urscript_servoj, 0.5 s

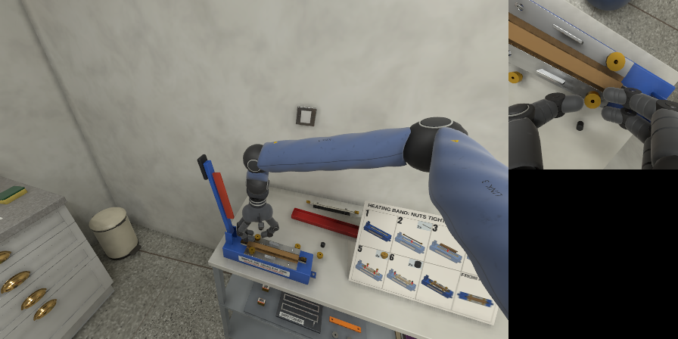R joints 94 11 -106 96 -75 2 71, 714 93 84, 0 0 -100, -25 97 0, 25, tips 0 -25 159, 15 23 160, -15 23 160. Torso joints 730. Camera 147 12 767, 83 14 -54, 16 -99 0
servoj([1.6335, 0.1949, -1.8528, 1.6813, -1.3007, 0.0266, 1.2305])
rq_move(213)
set_thumb([0.000, -0.025, 0.159])
set_index([0.015, 0.023, 0.160])
set_middle([-0.015, 0.023, 0.160])
set_torso([0.730])

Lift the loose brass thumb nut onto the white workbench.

servoj([1.6332, 0.1968, -1.8525, 1.6819, -1.3008, 0.0267, 1.2347])
rq_move(232)
set_thumb([0.000, -0.018, 0.159])
set_index([0.015, 0.018, 0.160])
set_middle([-0.015, 0.018, 0.160])
